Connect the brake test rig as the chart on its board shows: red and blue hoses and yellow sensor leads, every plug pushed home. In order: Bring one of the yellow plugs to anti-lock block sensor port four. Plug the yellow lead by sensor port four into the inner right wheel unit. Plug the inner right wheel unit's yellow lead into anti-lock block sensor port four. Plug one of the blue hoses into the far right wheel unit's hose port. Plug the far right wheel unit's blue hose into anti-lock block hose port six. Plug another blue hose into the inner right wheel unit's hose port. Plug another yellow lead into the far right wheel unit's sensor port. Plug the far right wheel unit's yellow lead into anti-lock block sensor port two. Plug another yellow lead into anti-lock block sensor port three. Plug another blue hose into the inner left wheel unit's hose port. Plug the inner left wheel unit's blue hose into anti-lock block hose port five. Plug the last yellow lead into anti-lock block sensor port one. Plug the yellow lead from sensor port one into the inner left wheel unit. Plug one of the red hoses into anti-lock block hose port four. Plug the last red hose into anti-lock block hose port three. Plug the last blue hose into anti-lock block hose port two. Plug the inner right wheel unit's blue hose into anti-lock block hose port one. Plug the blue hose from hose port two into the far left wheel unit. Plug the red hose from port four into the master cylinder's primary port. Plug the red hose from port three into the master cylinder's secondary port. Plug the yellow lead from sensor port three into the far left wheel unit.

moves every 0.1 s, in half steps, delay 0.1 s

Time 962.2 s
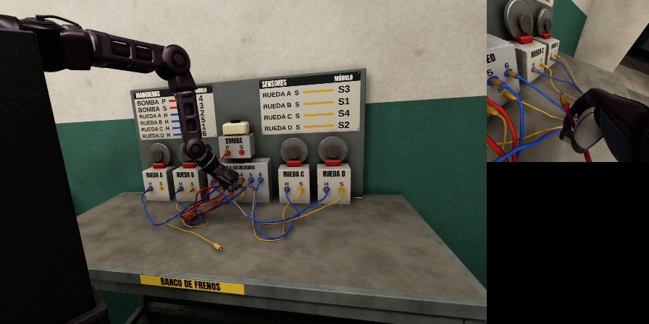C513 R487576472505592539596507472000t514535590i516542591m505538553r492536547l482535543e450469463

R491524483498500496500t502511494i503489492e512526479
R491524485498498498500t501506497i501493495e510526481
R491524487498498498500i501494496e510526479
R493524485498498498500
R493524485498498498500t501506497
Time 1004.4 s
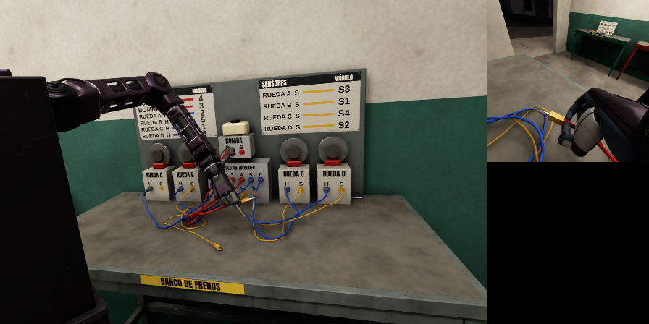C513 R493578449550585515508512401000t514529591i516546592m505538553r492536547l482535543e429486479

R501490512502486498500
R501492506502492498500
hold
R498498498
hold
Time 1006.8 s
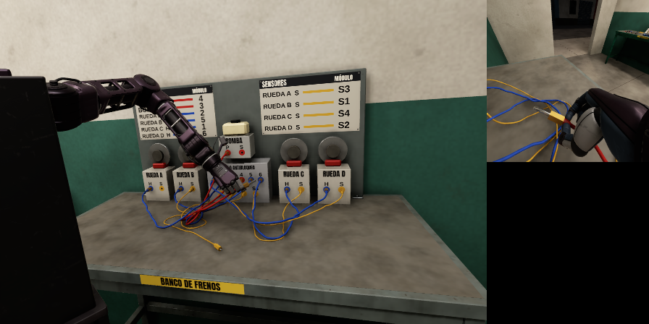C513 R494570460543581540548517414000t514529591i516546592m505538553r492536547l482535543e419486484

R496480524502476498500
R496478526502476500500
R496480526502474500500
R496482526500474500500
R494480529500474500500
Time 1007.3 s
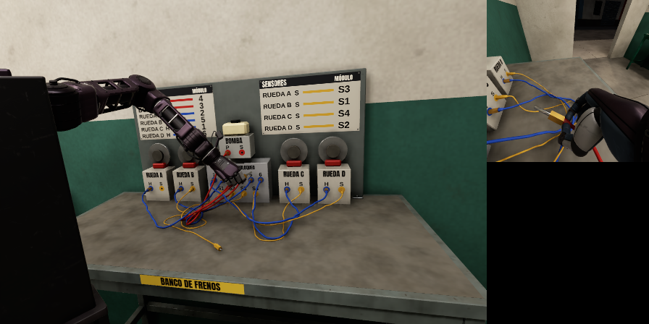C513 R494566467533580549566518427000t514529591i516546592m505538553r492536547l482535543e415486485

R492480529500474500500
R492482529500474500500
R495482531500476500500
R495482533500476500500
R495484533500474500500
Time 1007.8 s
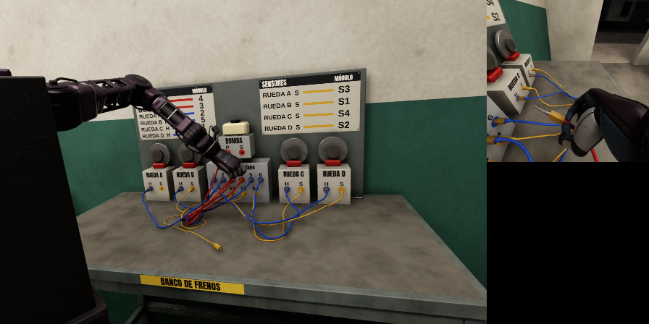C513 R492561475522581555580517443000t514529591i516546592m505538553r492536547l482535543e413485485

R493486531496474500500
R493486531494476503500
R495486533494476503500
R497488532496476502500
R497488534496474502500
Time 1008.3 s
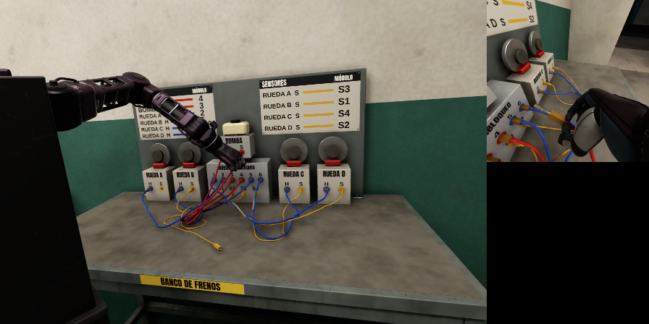C513 R491558483508583555590517461000t514529591i516546592m505538553r492536547l482535543e412483485

R495488533494476503500
R494490527496480502500
R496492518498486500500
R497496508498492500500
R498498502
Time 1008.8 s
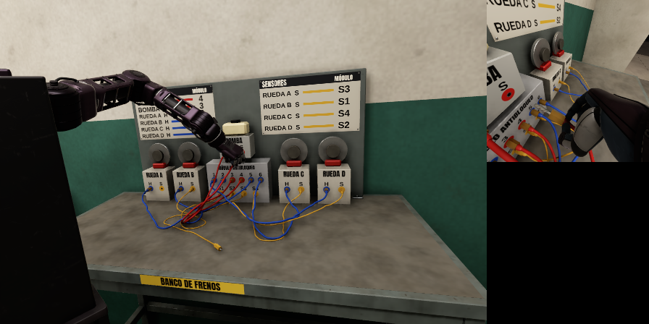C513 R490556491497585553596518478000t514529591i516546592m505538553r492536547l482535543e412482485

hold
hold
hold
R500498504498500500500
R501498510494502501500
R503498516490504501500
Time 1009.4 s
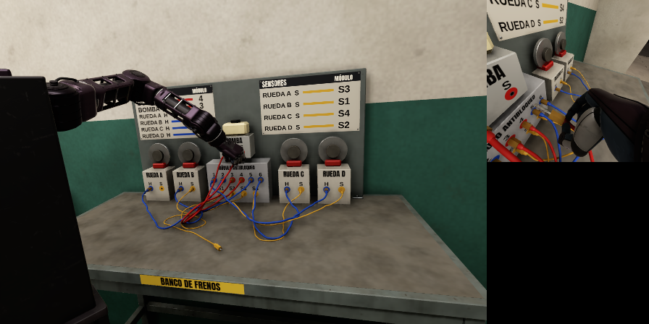C513 R490556492496585552596518479000t514529591i516546592m505538553r492536547l482535543e412481485

R506496522488506499500
R506496524488506499500
R504494524488504499500
R504494520490504499500
R503496516492502499500
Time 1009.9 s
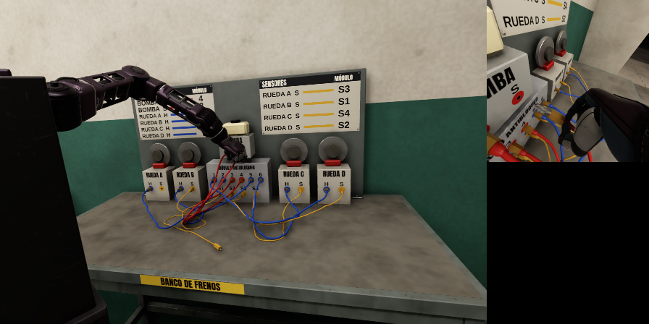C513 R492555497498590543595515473000t514529591i516546592m505538553r492536547l482535543e413478484

hold
hold
hold
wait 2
R498498500498500500500
R498496502496500500500
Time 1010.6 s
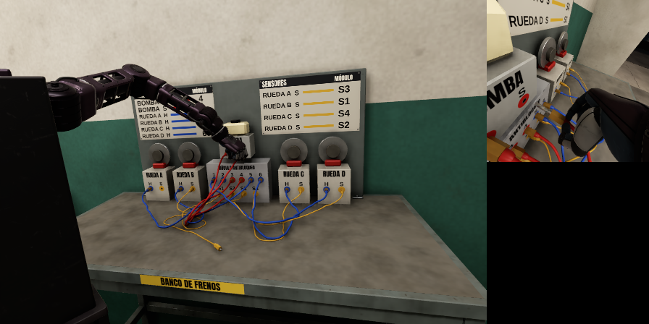C513 R493555499499592540595514472000t514529591i516546592m505538553r492536547l482535543e413478484

R498496504494498501500
R500494504492496503500
R500494504492496503500
R500494504492498503500
R498494504494498501500
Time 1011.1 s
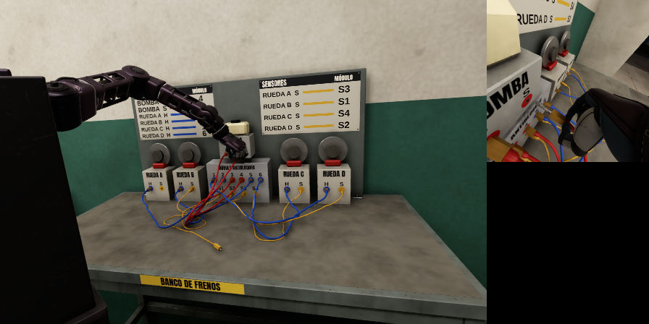C513 R493554500497594535595514472000t514530591i516545592m505538553r492536547l482535543e413479484

R498494502494498501500
hold
hold
hold
R500500500
